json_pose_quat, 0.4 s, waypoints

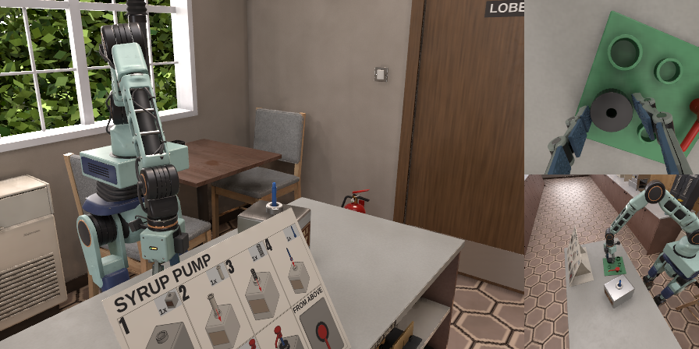R 498 -254 31, 0 0 -100, -43 90 0, 64. Camera 1215 -774 598, -62 73 -30, 77 64 -1
{"arm": {"position": [0.498, -0.254, 0.031], "rotation": [0.002, 0.219, -0.976, 0.000], "gripper": 0.064}}

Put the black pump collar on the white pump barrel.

{"arm": {"rotation": [0.002, 0.215, -0.977, 0.000], "gripper": 0.049}}
